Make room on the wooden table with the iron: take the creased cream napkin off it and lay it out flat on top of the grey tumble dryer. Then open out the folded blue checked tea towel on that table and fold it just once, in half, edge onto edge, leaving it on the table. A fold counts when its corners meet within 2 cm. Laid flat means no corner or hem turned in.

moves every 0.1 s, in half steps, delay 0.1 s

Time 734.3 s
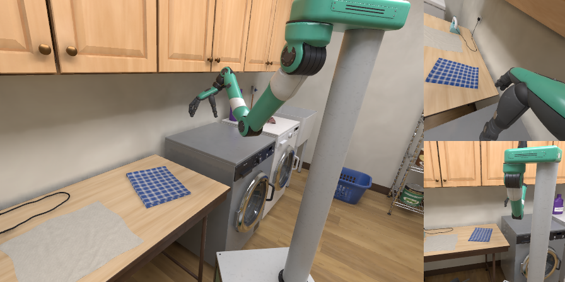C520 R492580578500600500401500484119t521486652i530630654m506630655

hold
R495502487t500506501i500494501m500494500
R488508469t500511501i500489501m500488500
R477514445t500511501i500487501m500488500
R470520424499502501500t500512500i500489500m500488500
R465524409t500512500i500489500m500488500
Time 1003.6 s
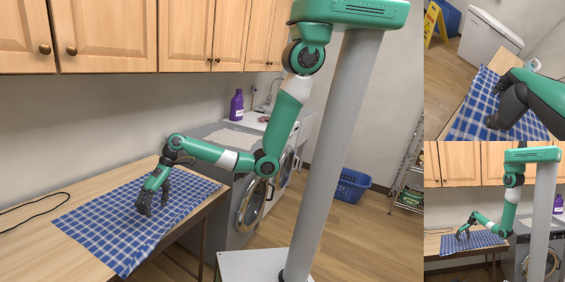C520 R455641440498600499441498419060t521518654i530598654m506598655

R515522589501500499500
R512532577
R509540561
R505540544
R504536531
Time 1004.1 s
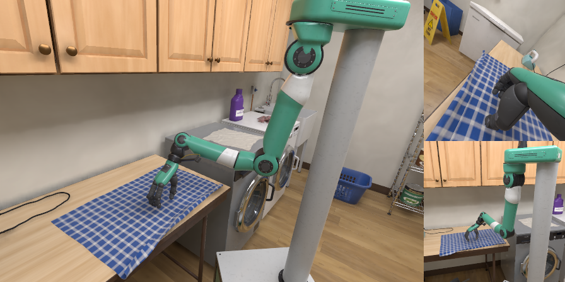C520 R459650461499600499441498419060t521518654i530598654m506598655

R502530516
R502522504
hold
R500502500
R500500500
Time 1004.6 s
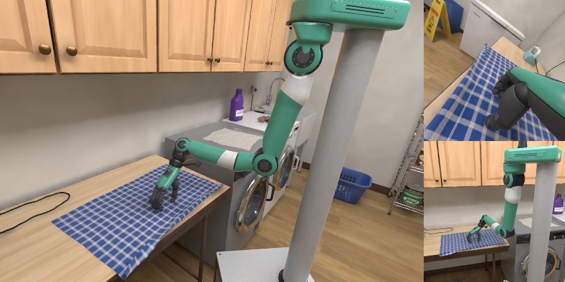C520 R459656464499600500441499419060t521518654i530598654m506598655

hold
hold
R500502500
R500506500
R500508500
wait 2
R507508496t499501500
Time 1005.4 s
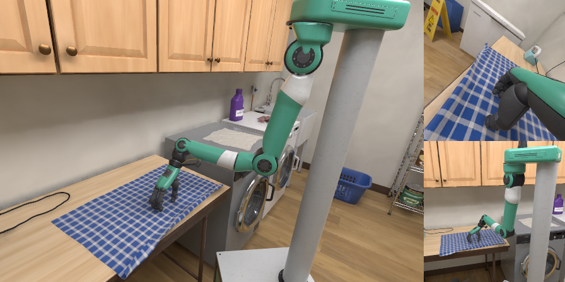C520 R459656464499600500441500419060t522517653i530598654m506598654

R519508488
R529508481
R532508478t502501500
R533510476t504501500m500501500
R535510478
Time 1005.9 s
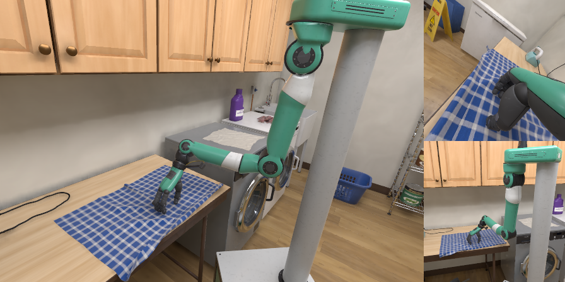C520 R465656460498600501441500419060t518517653i530598654m506598654

R535510478t505501500
R535510478
R535510478t505500500
R535510478t505500500
R535510478
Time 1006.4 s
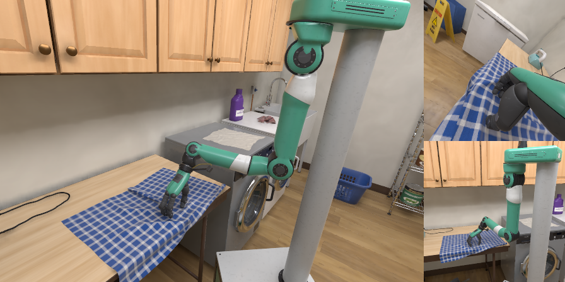C520 R473656454498600500441499419060t520518653i530598654m506599654

R532510478t505500500
R526510484t504500501
Rt504500501
hold
hold
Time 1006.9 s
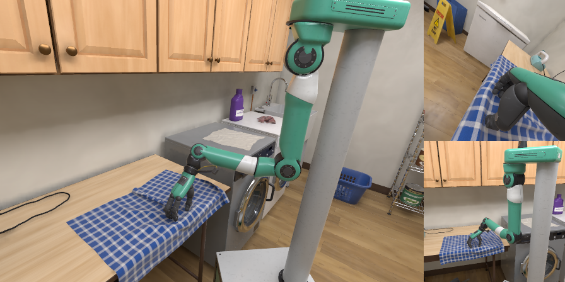C520 R477656451498600501441500419059t522519653i530598654m506599654

R506512497
Rt504499501
hold
Rm501500501
Rt504499500
